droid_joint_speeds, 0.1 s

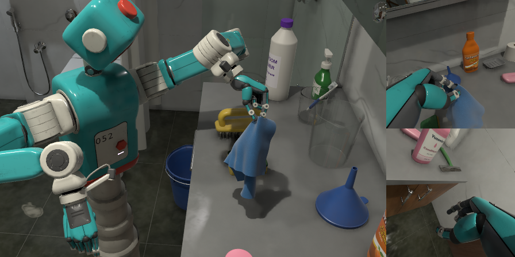R joints 123 66 -103 124 -110 82 -100, 361 -190 104, 3 8 -100, 94 -34 0, 15, tips 10 13 82, 9 48 83, 4 29 49, -7 26 43, -14 26 39. L joints 132 55 -91 113 71 -91 122, 394 167 237, 53 -37 -77, -57 -82 -1, 0, tips 11 -27 81, 11 -36 82, 4 -30 41, -7 -29 37, -15 -28 33. Torso joints 324. Camera 789 -336 654, -62 53 -58, 65 76 1

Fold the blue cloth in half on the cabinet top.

[0.00, 0.00, 0.00, 0.00, 0.00, 0.00, 0.00, 0.76, 0.000, 0.000, 0.000, 0.000, 0.000, 0.000, 0.000, 0.000, 0.000, 0.000, 0.000, 0.000, 0.000, 0.000, 0.000, 0.00, 0.00, 0.00, 0.00, 0.00, 0.00, 0.00, 1.00, 0.000, 0.000, 0.000, 0.000, 0.000, 0.000, 0.000, 0.000, 0.000, 0.000, 0.000, 0.000, 0.000, 0.000, 0.000, 0.000]
